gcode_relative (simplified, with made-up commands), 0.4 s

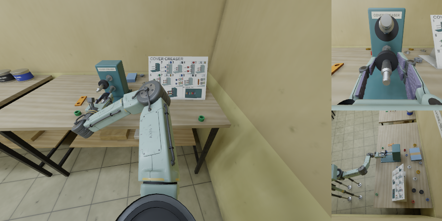R 875 230 95, 98 -18 0, -18 -98 0, 52. Base. Head -12 40. Camera 239 -17 475, 75 -15 -64, -20 -98 0

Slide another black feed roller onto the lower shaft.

G91 G1 X10.1 Y-2.1 Z-1.1 A0.0 B0.0 C0.0 S42.1
